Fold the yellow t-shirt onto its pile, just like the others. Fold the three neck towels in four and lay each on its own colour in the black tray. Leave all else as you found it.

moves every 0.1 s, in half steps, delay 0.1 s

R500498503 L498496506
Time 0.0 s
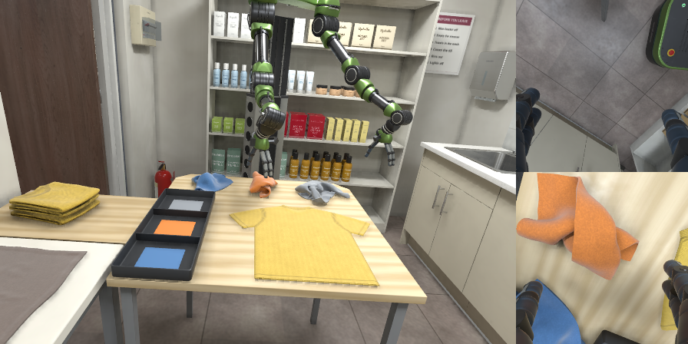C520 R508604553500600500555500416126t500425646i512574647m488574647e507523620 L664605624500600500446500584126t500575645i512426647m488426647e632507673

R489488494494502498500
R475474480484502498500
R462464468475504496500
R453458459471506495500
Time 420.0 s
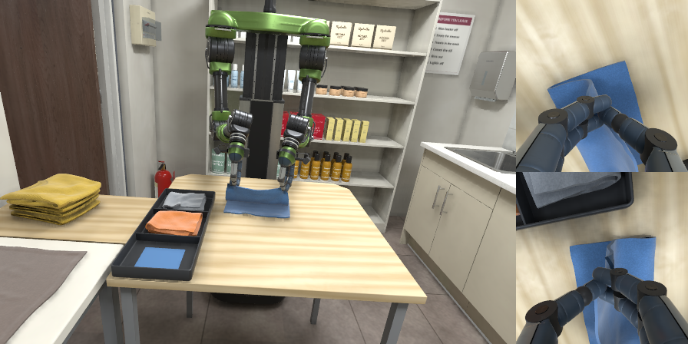C520 R486608516499600492508508599000t500496642i512499644m488502646e463581617 L533608513499600492453493412000t500504644i512501645m488496646e559580614

R500544464 L498546466
R500548464496500502500 L497546468497498500500
R498548466 L499546469497498500500
R499544469497500500500 L498544470496498502500
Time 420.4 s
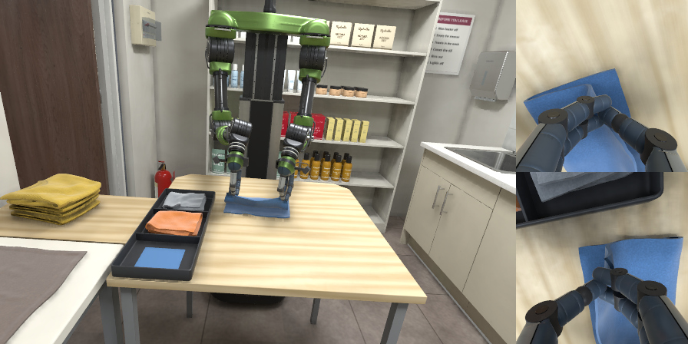C520 R486615510499600491508509599000t500496642i512499644m488502646e463581614 L533615507500600491454492412000t500504644i512501645m488496646e559579611

R498538473 L500538474
R499532479 L497532480
R499528484 L499528484
R500522487 L500524487
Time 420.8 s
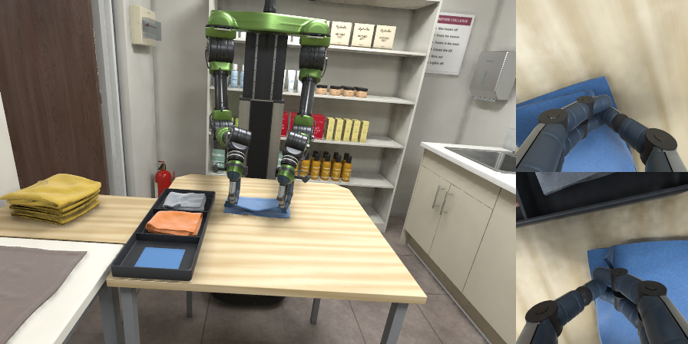C520 R486622506499600490508510599000t500496642i512499644m488502646e464580611 L532622503499599490455490411000t500504644i512501645m488496646e559579609

R500516490 L502518491
hold
hold
hold
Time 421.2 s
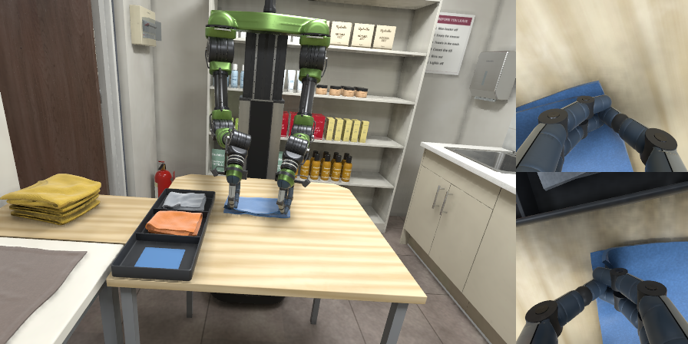C520 R486624504499599490508510599000t500496642i512499644m488502646e464579610 L533625501499599489455490411000t500504644i512501645m488496646e558578607

hold
R501498496t500517490i500487492m500482490 L504498495t500479488m500518490
R500498487t500510494i500494496m500490494 L506498489t500487492i500506495m500510493
R499496482t500495501i500509501m500506499 L505498481t500504499i500491500m500496499
R499496479t500484503i500514501m500517501 L501498478t500516501i500483501m500486500
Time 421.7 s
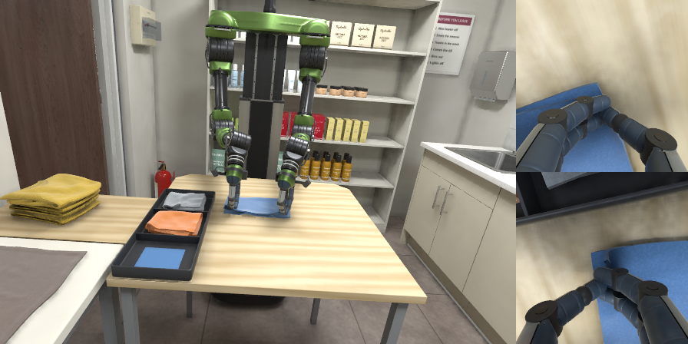C520 R486624503499599490508510599000t500496642i512501645m488501645e464579609 L533625500499599489455490411000t500504643i512500645m488495646e558578607

R499494479t500483504i500515502m500518502 L500496477t500518503i500482502m500484501
R497492478i500514502 L500490477t500517503i500485502m500485501
R498486476 L503484477t500506501i500492501m500489501
R498476473t500498500m500503500 L504476475t500501500
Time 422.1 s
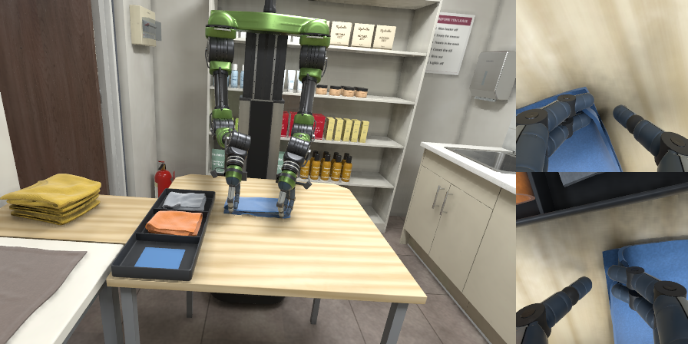C520 R486624499499599490508510599020t500480646i512517646m488518647e465578606 L533624496499599489455490411025t500522646i512482646m488479647e558576603

R500462474 L510462475t500498500
R499454479 L514454475m500499500
R501460486 L512460484m500501500
L507472490m500503500
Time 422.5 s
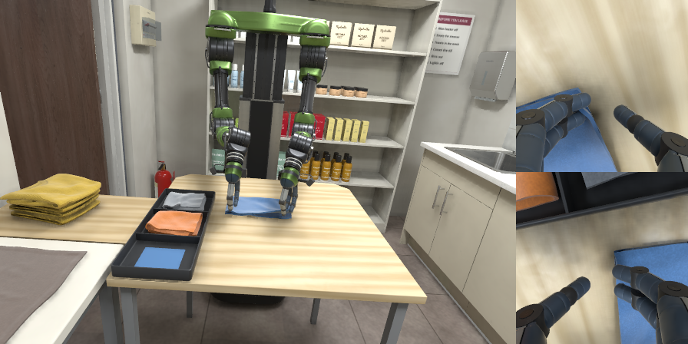C520 R486618495499599490508510599024t500479646i512520647m488520647e465576602 L535619492499599489455490411027t500521646i512480647m488474647e558574599

R500488500 Lm500504500
Lm500504500
hold
Lm500502500
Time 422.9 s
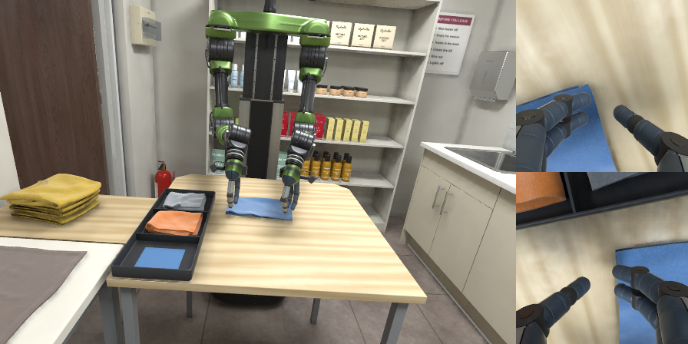C520 R486616494499599490508510599024t500479646i512520647m488520647e466575601 L535617491499599489455490411025t500521646i512480647m488479647e558574598

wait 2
R507492508500510500500t500492500i500508500m500508500 L515480507504504498500
R513486513501518498500t500484500i500516500m500516500 L530462510507508498500
R519482517504526498500i500515500 L543446513511512499500
R521480519505530496500 L549442512511514499500
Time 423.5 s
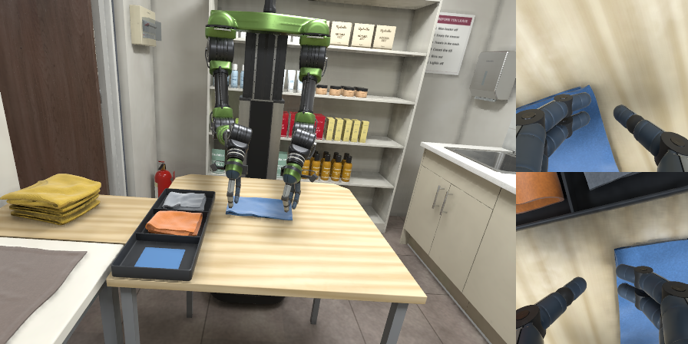C520 R486616495499600490512510599038t500471646i512526647m488527647e466575601 L537615492500600491453491412024t500521646i512480647m488480647e559573597

R523480520507532498500 L550438511514516498500
R523482520507534498500 L550440513514516498500
R524488521505536496500 L547448518511516499500
R524496521504540498500 L546462523506518499500
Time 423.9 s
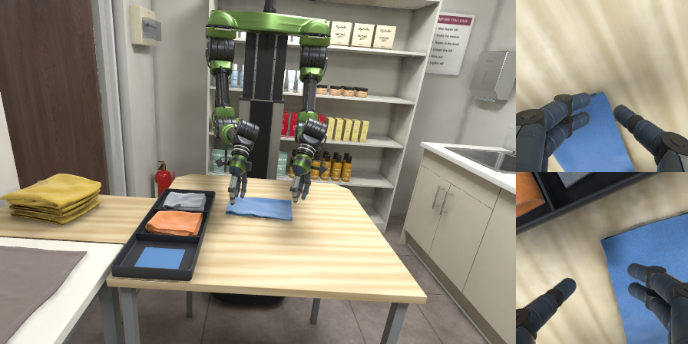C520 R490613498499600493528507596056t500463646i512536647m488536647e469574600 L544606493500600497446497416024t500521646i512480647m488480647e561572594

R526500522504542498500 L545474527503518500500
R527502521503544500500 L547480531500520500500
R529502522503544500500 L547480531500520500500
R526502522503544500500 L544482531500520500500
